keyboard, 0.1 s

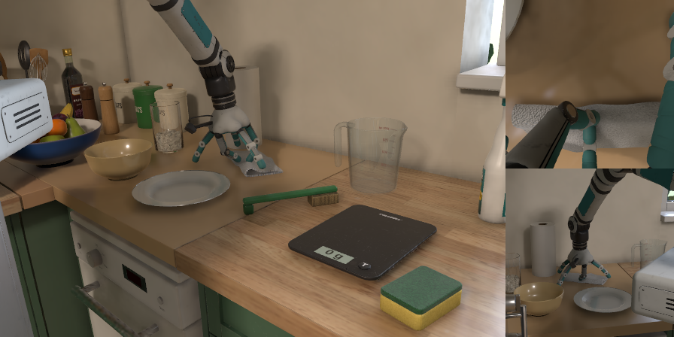R -62 374 1154, 13 99 4, 59 -11 80, 86, tips 0 6 136, 112 -36 129, 67 93 131, -20 26 146, -111 -36 130. Camera 390, -2 32 95, 100 5 0

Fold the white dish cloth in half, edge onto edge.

> r6 x1
